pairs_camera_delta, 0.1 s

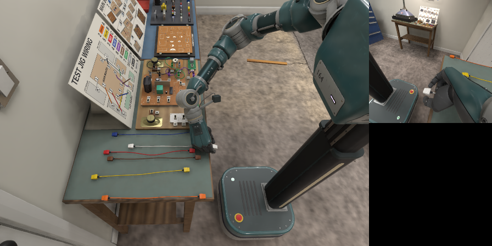R 114 92 875, 46 49 74, 1 83 -56, 14, tips 15 27 124, 15 68 126, 6 44 74, -10 40 66, -22 39 60. Base. Camera 1550, 1 -57 -82

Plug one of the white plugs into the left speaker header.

position x=+0 y=+0 z=+0 grip=-6 thumb thumb_x=+0 thumb_y=+4 thumb_z=+0 index index_x=+1 index_y=-6 index_z=+0 middle middle_x=+0 middle_y=+0 middle_z=+0 ring ring_x=+0 ring_y=+0 ring_z=+0 little little_x=+0 little_y=+0 little_z=+0 | base forward=+0 left=+0 turn_left=+0.0
